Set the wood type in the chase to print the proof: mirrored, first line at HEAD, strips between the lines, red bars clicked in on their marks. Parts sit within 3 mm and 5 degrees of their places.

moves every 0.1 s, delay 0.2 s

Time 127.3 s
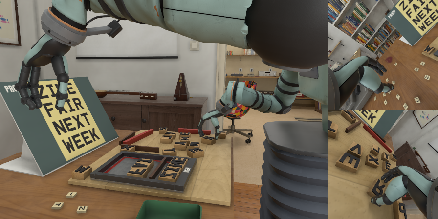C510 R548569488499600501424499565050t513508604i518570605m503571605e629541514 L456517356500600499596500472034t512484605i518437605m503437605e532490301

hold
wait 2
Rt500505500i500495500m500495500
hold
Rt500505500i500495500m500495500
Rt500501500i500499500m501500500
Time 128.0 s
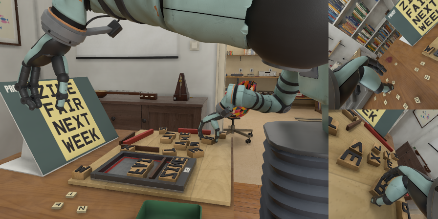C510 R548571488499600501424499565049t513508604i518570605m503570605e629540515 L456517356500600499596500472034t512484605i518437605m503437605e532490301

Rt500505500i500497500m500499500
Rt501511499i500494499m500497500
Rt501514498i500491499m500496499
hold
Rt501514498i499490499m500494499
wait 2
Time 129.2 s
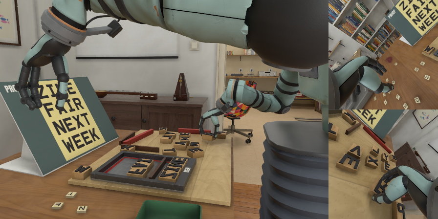C510 R548566488499600501423499564039t513513605i518565605m503565605e628541514 L456517356500600499596500472034t512484605i518437605m503437605e532490301

R473491471500494500500
R469497467501494500500
R469498467500494500500e460505480
R469498468500494501500
R469499468500494501500t500513498i500492499m500496499
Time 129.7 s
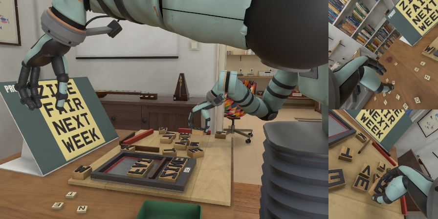C510 R535559475499600501417499556039t513513605i518565605m503565605e611546506 L456517356500600499596500472034t512484605i518437605m503437605e532490301

R469499468499494501500e464494484
R469498467499493501500
R468499468499493501500
R468500468499494500500e465487486
R468499468499494501500
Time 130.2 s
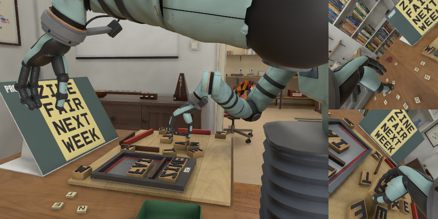C510 R517559456499600501411499545039t512513605i518565605m503565605e591544495 L456517356500600499596500472034t512484605i518437605m503437605e532490301

R468498469499494501500
R471497472499494501500
R475499474499494501500
R480506480500495501500
R484512486499496501500
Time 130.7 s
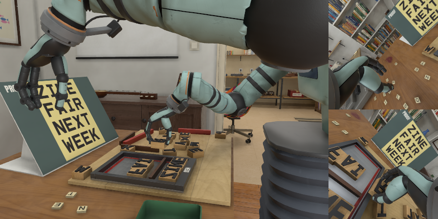C510 R499559439500600501406499535039t512513605i518565605m503565605e573537485 L456517356500600500596500472034t512484605i518437605m503437605e532490301

R492515493e494494499
R499516499
R502514502
R502509501
R501504500
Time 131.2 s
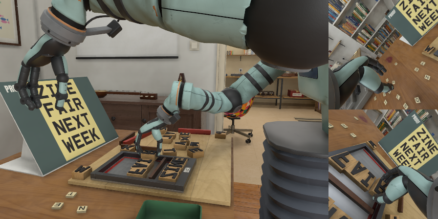C510 R494567433499600501405499530039t512513605i518565605m503565605e567533481 L456517356500600499596500472034t512484605i518437605m503437605e532490301

R500501499
R500500498
R500500498
hold
hold
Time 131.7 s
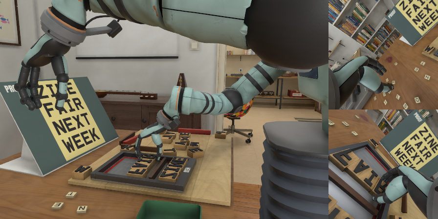C510 R493570432499600500405499530039t512513605i518565605m503565605e568533481 L456517356500600500596500472034t512484605i518437605m503437605e532490301

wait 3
Rt501507499i500496499m500498499
Rt501500500i500499500m500499500
Rt500499500i500501500m500501500
Rt500498500i500502500m500502500
Rt500498500i500502500m500503500
Rt500498500i500503500m500503500
Rt500496500i500504500m500503500
Rt500497500
hold
hold
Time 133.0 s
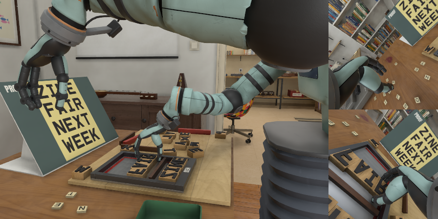C510 R493570432499600500405499530048t512509605i518570605m503570605e568533481 L456517356500600500596500472034t512484605i518437605m503437605e532490301

Rt501500500
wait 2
R502489500
R502480501
R499475508
R495476517500499500500
R489485529e495488519
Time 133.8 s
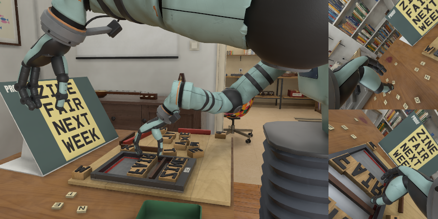C510 R493565433499600500405499530050t513508605i518571605m503570605e568533480 L456517356500600500596500472034t512484605i518437605m503437605e532490301

R485494538
R485497543
R486498544500499500500
R486498543
R485498544
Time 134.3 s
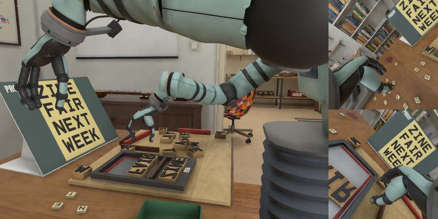C510 R486560451499600500404499529050t513508605i518571605m503570605e567528491 L456517356500600500596500472034t512484605i518437605m503437605e532490301

R484498543
R484499543500499501500
R484499543
R485498542e496485512
R488497539
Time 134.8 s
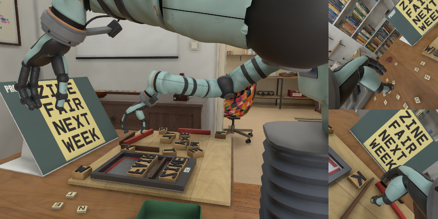C510 R476560475499600500404499527050t513508605i518571605m503570605e567522501 L456517356500600500596500472034t512484605i518437605m503437605e532490301

R490497535
R491499531
R492501525
R495506517
R499511510
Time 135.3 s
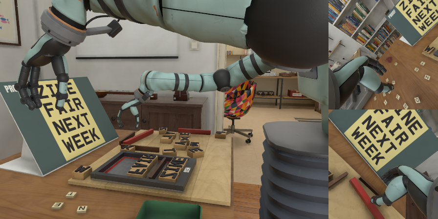C510 R469560495499600500404499527050t513508605i518571605m503570605e566516506 L456517356500600500596500472034t512484605i518437605m503437605e532490301

R501511504501499500500
R502508501
R502503500
hold
hold
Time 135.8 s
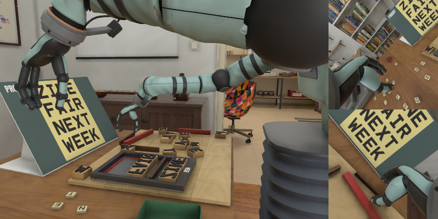C510 R468565499499600501404499526050t513508605i518571605m503570605e565516505 L456517356500600500596500472034t512484605i518437605m503437605e532490301

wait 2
R501500500500498501500t500505500i500494500m500495500
R501501500500497501500t500511500i500489500m500489500
R501501501500498500500t500512500i500488500m500488500
R501501501t500511500i500489500m500489500
R501501500t500504500i500495500m500495500
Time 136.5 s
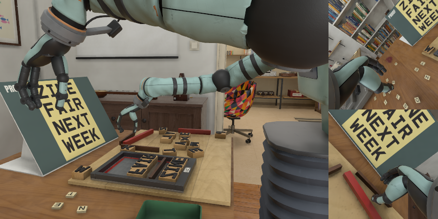C510 R468566499498600501403498524038t513514605i518564605m503564605e565516505 L456517356500600500596500472034t512484605i518437605m503437605e532490301

R501502500t500504500i500496500m500496500
R501503500t500501500m500499500
R501504500t500506499i499495499m500498500
R502506500t500502500i500499500m500499500
R502506501
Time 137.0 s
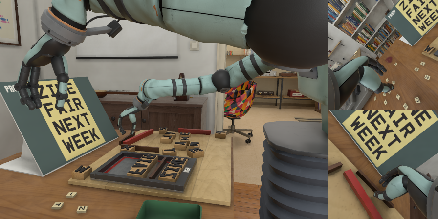C510 R468568499499600501403498524021t513521605i518555605m503556605e565516504 L456517356500600500596500472034t512484605i518437605m503437605e532490301

R501505501
R501505500i500501500
hold
hold
hold
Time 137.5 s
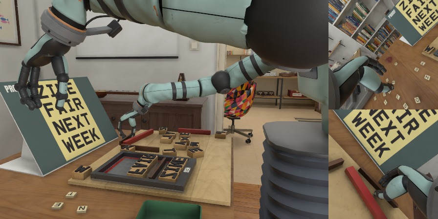C510 R468572499499600501403498523019t513523605i518554605m503555605e564517502 L456517356500600500596500472034t512484605i518437605m503437605e532490301

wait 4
R502498500t500506500i500495500m500495500
hold
Rt500506500i500495500m500495500
Rt500506500i500495500m500495500
Rt500506500i500495500m500495500
Rt500506500i500495500m500495500
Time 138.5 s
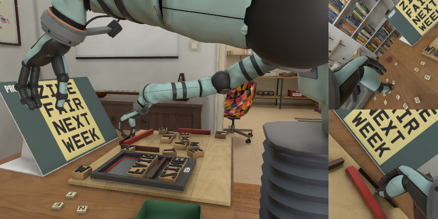C510 R468572499498600501403498524008t513529605i518550605m503550605e564518502 L456517356500600500596500472034t512484605i518437605m503437605e532490301

Rt500504498i500498499m500499499
Rt500508497i499496498m501498499
Rt501512495i499494497m501497498
Rt501512495i499493497
Rt501512496i500492497m500495498
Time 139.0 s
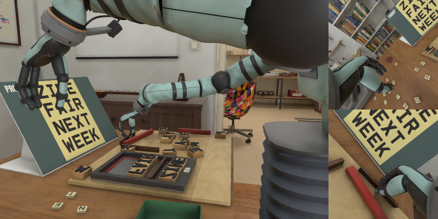C510 R468572499498600501403498524004t513531605i518548605m503548606e564517502 L456517356500600500596500472034t512484605i518437605m503437605e532490301

R502493500
R502484500
R502476498
R504471494
R505475483
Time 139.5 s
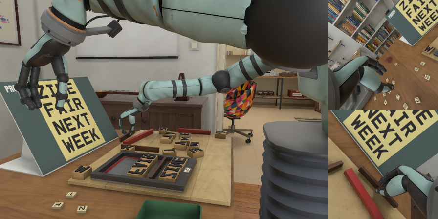C510 R468568498498600501403498524003t513532605i518548605m503548606e565517503 L456517356500600500596500472034t512484605i518437605m503437605e532490301

R506487468
R506496457
R507499455e494505485
R507499456
R508498457499501500500
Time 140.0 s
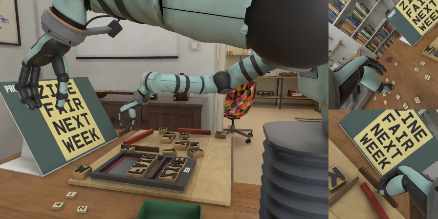C510 R470560483498600501403498524003t513532605i518548605m503548606e565518503 L456517356500600500596500472034t512484605i518437605m503437605e532490301

R508497458
R508497458
R507498457
R507500456
R507500455e491501474
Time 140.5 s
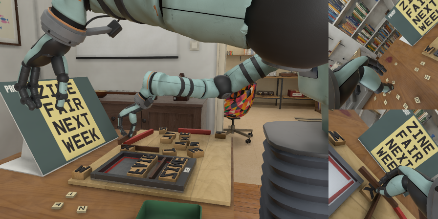C510 R474560458498600500403498525003t513532605i518548605m503548606e562521493 L456517356500600499596500472034t512484605i518437605m503437605e532490301

R508498455
R508497458
R507498462
R506502468500501500500
R506508475
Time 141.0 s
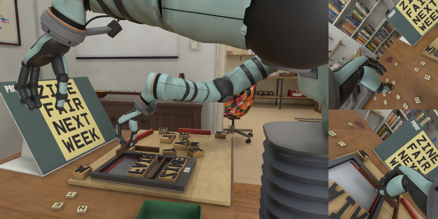C510 R477560434498600501403498525003t513532605i518548605m503548606e558523478 L456517356500600500596500472034t512484605i518437605m503437605e532490301

R504513484
R503516494
R502515500
R501511501
R501506500
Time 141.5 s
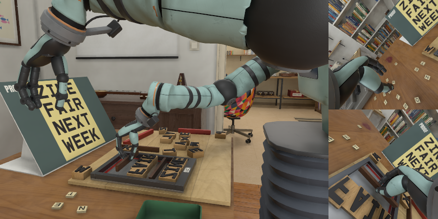C510 R479567424499600501403499526003t513532605i518548605m503547606e558524469 L456517356500600500596500472034t512484605i518437605m503437605e532490301

R501502498
R501500498
R500499499
R500499500
R501499500
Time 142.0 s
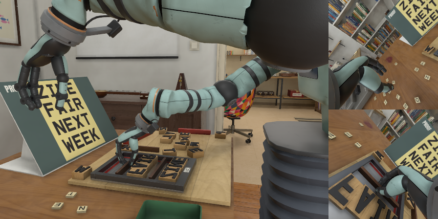C510 R478570423499600501403499526003t513532605i518548605m503547606e559525468 L456517356500600500596500472034t512484605i518437605m503437605e532490301

hold
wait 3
Rt501506498i499496499m500497499
Rt501500500i500499500m500499500
Rt500499500i500501500m500501500
Rt500499500i500502500m500502500
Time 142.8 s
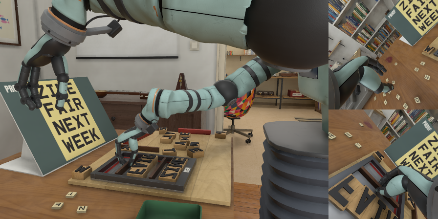C510 R478570423499600501403498526004t513531605i518548605m503547606e558524467 L456517356500600500596500472034t512484605i518437605m503437605e532490301

Rt500498500i500503500m500503500
Rt500498500i500503500m500503500
Rt500496500i500504500m500504500
Ri500502500
hold
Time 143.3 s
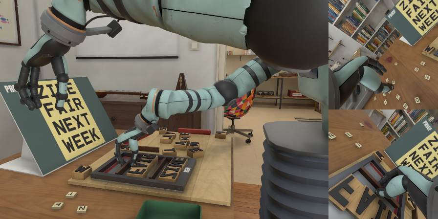C510 R478571423499600501403498526010t513528605i518551605m503551606e558524467 L456517356500600500596500472034t512484605i518437605m503437605e532490301

hold
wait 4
R501492501e497494501
R501485501
R501484500
R502486500
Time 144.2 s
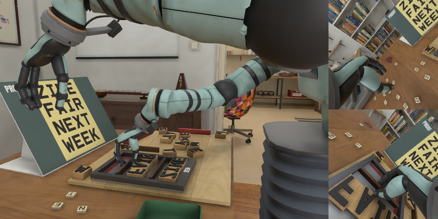C510 R478569423498600501403498526015t513525605i518553605m503553606e558524468 L456517356500600500596500472034t512484605i518437605m503437605e532490301

R502490501
hold
hold
hold
R505498498498501494500t500496500i500505500m500504500
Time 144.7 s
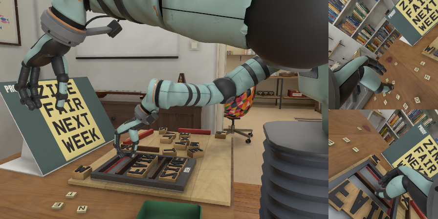C510 R478564423498600501403498526015t513525605i518553605m503553606e557523468 L456517356500600500596500472034t512484605i518437605m503437605e532490301

R509497496497502488500t500491500i500510500m500510500
R510497496497502486500t500485500i500515500m500515500
R510498496496502486500t500482500i500517500m500517500e492488492
R508503497496502488500t500481500i500518500m500518500
R505507499497501491500t500485499i500515499m500515499e494490494
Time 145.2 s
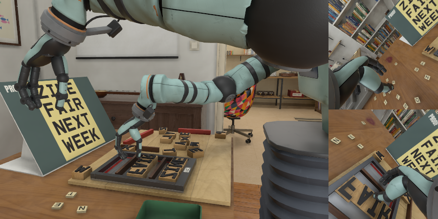C510 R482564421516599496405516528036t513515605i518564606m503564606e556521465 L456517356500600500596500472034t512484605i518437605m503437605e532490301

R504508499t500490499
R502506500500500499500e498496498
R502503501i500502500
hold
hold
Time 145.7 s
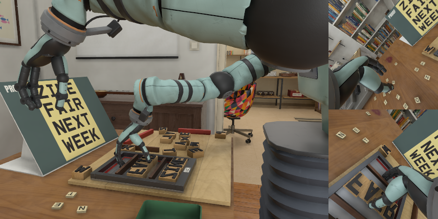C510 R484568420527596492408528528071t513497604i518581605m503582605e554517463 L456517356500600500596500472034t512484605i518437605m503437605e532490301

hold
R503499500
R504499500
R506499500
R506499500
R506498500
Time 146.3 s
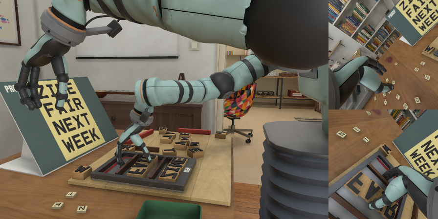C510 R484569420527596493408528528073t513497604i518582605m503582605e554518464 L456517356500600500596500472034t512484605i518437605m503437605e532490301

R506498500
R506498500
R506498500
R506498500
R507498499
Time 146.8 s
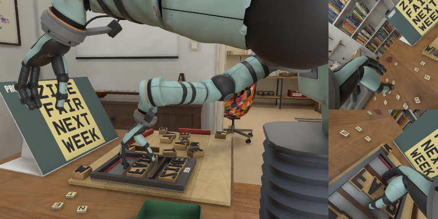C510 R487569419527596493408528528073t513497604i518582605m503582605e555520465 L456517356500600500596500472034t512484605i518437605m503437605e532490301

R507499499
R506499499
R506498500
R507498500
R507498499
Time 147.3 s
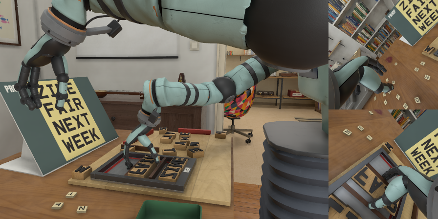C510 R490569419527596493408528528073t513497604i518582605m503582605e556522466 L456517356500600500596500472034t512484605i518437605m503437605e532490301

R506499499
R506499499
R506499499
R506498499
R506498499
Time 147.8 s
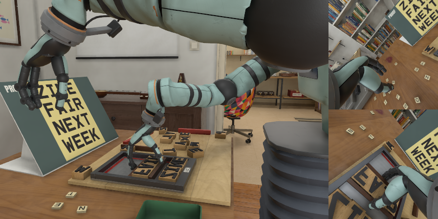C510 R493569418527596493408528528073t513497604i518582605m503582605e558523467 L456517356500600500596500472034t512484605i518437605m503437605e532490301

R506498500
R506498500
R506498499
R506498499
R506498499
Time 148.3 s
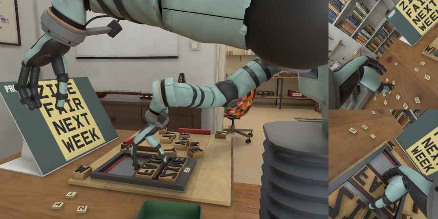C510 R495569417527596493408528528073t513497604i518582605m503582605e559525468 L456517356500600500596500472034t512484605i518437605m503437605e532490301

R506498499
R506499500e500499502
R506499500
R506498499
R507499499i499499500
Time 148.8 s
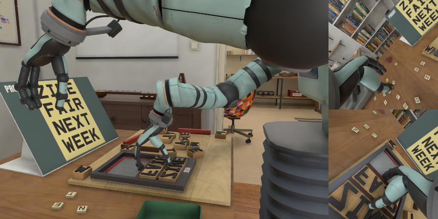C510 R498569416527596493408528528073t513497604i518582605m503582605e560526468 L456517356500600500596500472034t512484605i518437605m503437605e532490301

R507499499m500498501
R501498501i499496501m500496501
R499499501i499494502m500494501
Ri500494502m500494501
hold
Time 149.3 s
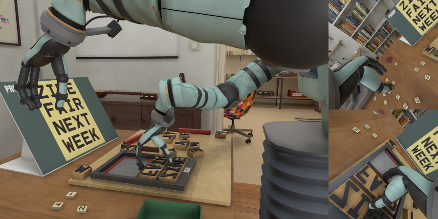C510 R498568416526596493408527528075t513497604i518584605m503584605e560527469 L456517356500600500596500472034t512484605i518437605m503437605e532490301

Ri500495501m501495500
Rm501495500
Ri500495500
R501500500m500495500
R499500500
R498499501
R497498502
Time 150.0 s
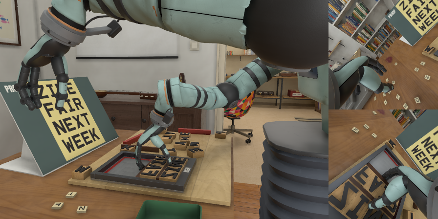C510 R498569416526596493408527528072t513497604i518581605m504581605e560526469 L456517356500600500596500472034t512484605i518437605m503437605e532490301

R497498502m500499500
R497499501i500502500m500502500
Ri500503500m500503500
Ri500503500m500503500
R501498501i500502500m500502500
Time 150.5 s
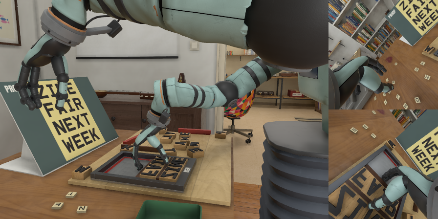C510 R496569417527596493408528528069t513497604i518578605m504578605e559525468 L456517356500600500596500472034t512484605i518437605m503437605e532490301

hold
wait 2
R502497501
R502494501
R502493501
R503493501
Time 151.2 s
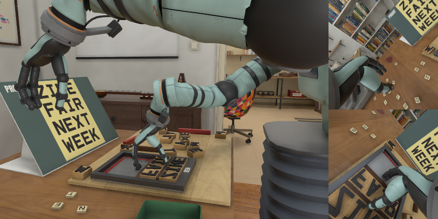C510 R496568417527596493408528528072t513497604i518582605m504581605e559525468 L456517356500600500596500472034t512484605i518437605m503437605e532490301

R505493501
R506495500
R506497500
R506498499
R506498499
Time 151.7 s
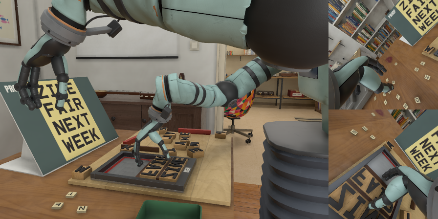C510 R497566417527596492408528528072t513497604i518582605m504581605e559525469 L456517356500600500596500472034t512484605i518437605m503437605e532490301

R507498499
R507499499
R507499499
R506499500
hold
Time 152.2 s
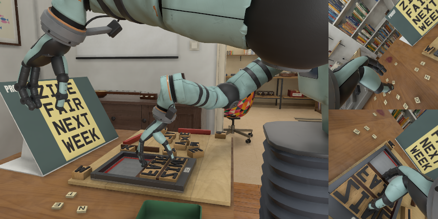C510 R500566416527596492408528528072t513497604i518582605m504581605e561527469 L456517356500600500596500472034t512484605i518437605m503437605e532490301

R502500500
R501501500
hold
R501500500
hold
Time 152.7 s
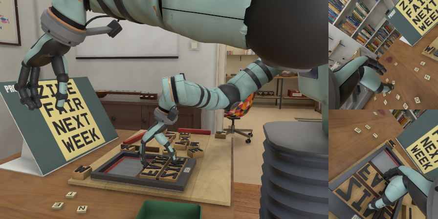C510 R501567416527596492408528528072t513497604i518582605m504581605e561528469 L456517356500600500596500472034t512484605i518437605m503437605e532490301

R502500500
R502500501
R501498501
hold
hold
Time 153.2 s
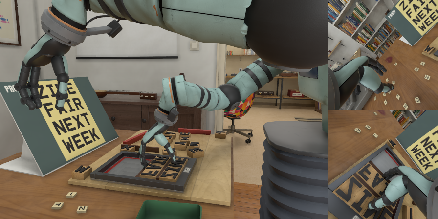C510 R501567416526596493408527528072t513497604i518582605m504581605e561528469 L456517356500600500596500472034t512484605i518437605m503437605e532490301

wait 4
R500499501
R498499501
R496499502
R495499503
R495498503m500501500
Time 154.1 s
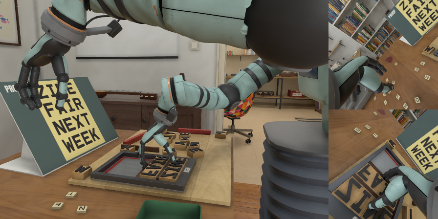C510 R500567416527596493408528528072t513497604i518581606m504581605e561527469 L456517356500600500596500472034t512484605i518437605m503437605e532490301

R495498503
R494497503
R494497503
R495498503
R496499502
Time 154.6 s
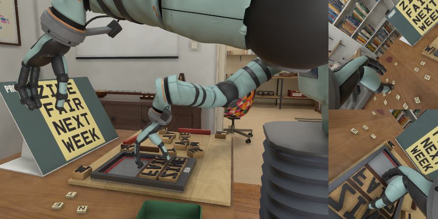C510 R497567417527596493408528528072t513497604i518581606m504582605e559525468 L456517356500600500596500472034t512484605i518437605m503437605e532490301

R498499502
hold
hold
hold
R504497500
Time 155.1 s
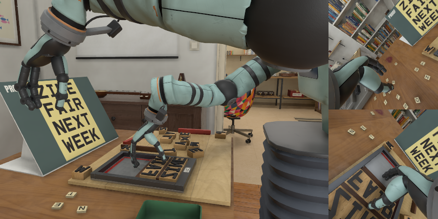C510 R494567418527596492408528528072t513497604i518581606m504582605e558524468 L456517356500600500596500472034t512484605i518437605m503437605e532490301

R507496499
R511496497
R514497497
R514498497
R512500497
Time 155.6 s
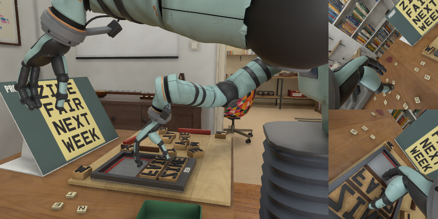C510 R497566417526596493408528528072t513497604i518581606m504582605e559526468 L456517356500600500596500472034t512484605i518437605m503437605e532490301

R507501498
R503501500
R502501500
hold
R502500501
